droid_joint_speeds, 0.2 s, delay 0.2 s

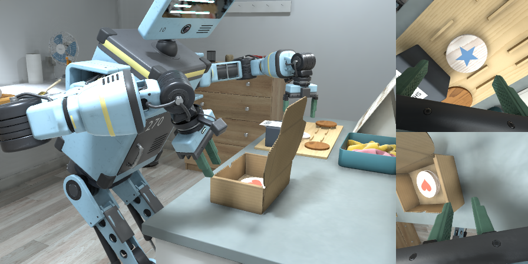R joints 115 83 -72 120 111 -76 42, 439 -329 135, 19 45 -87, -5 -88 -47, 30. L joints 120 73 -79 103 -88 100 -21, 476 432 101, 0 0 -100, 78 62 0, 104. Torso joints 359. Base. Camera 780 -1100 447, -42 87 -27, 90 44 1

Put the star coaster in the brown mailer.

[0.00, -0.01, 0.00, 0.00, 0.00, 0.00, 0.00, 0.73, -0.06, -0.08, -0.04, -0.17, -0.02, 0.01, 0.00, 0.06, 0.000, 0.000, 0.000, 0.00]
